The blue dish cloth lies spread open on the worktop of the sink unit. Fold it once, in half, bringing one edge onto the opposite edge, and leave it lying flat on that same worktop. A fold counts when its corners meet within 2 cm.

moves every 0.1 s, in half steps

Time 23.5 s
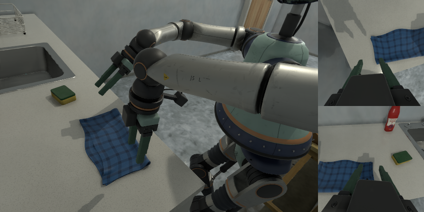C536 R455598404435569467458503591050e533561483 L493598337489599502459494591050e557528295

L500500500
hold
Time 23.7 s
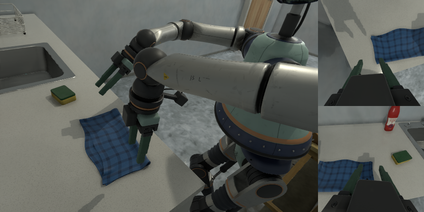C536 R455598404435569467458503591050e533561483 L493598337489599502459494591050e557528295

hold
hold
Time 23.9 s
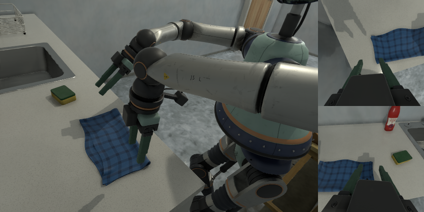C536 R455598404435569467458503591050e533561483 L493598337490599502459494591050e557528295

R500500500
hold
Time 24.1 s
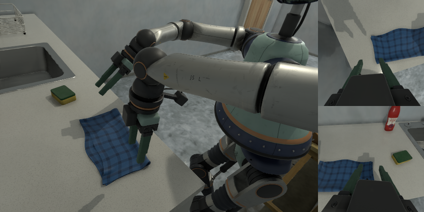C536 R455598404436569467458503591050e533561483 L493598337490599502459494591050e557528295

hold
hold
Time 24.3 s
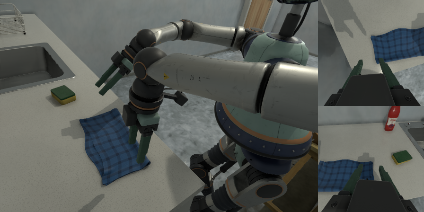C536 R455598404436569467458503590050e533561483 L493598337490599502459494591050e557528295

R500500500
hold
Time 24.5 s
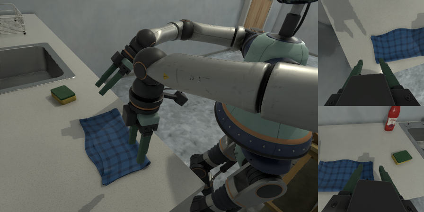C536 R455598404436569467458503590050e533561483 L493598337490599502459494591050e557528295

done
